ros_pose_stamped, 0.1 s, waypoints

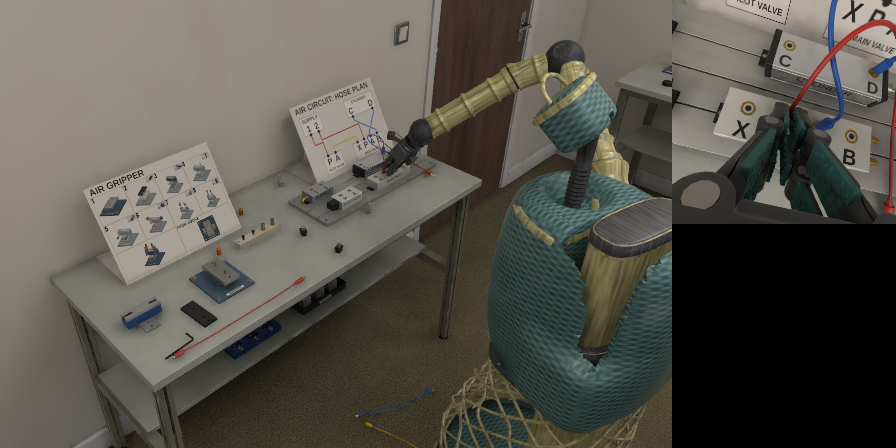R 846 -44 903, 56 13 -82, 22 -97 0, 5. Base. Camera -735 1149 2029, 70 -43 -57, -52 -85 0
pose: {position: {x: 0.8456, y: -0.0441, z: 0.9025}, orientation: {x: -0.947, y: -0.107, z: -0.302, w: 0.035}}
gripper: {position: 0.0046}
base: {forward: 0.0000, left: 0.0000, turn_left: 0.000}

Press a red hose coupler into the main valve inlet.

pose: {position: {x: 0.8454, y: -0.0442, z: 0.9036}, orientation: {x: -0.949, y: -0.106, z: -0.296, w: 0.036}}
gripper: {position: 0.0004}
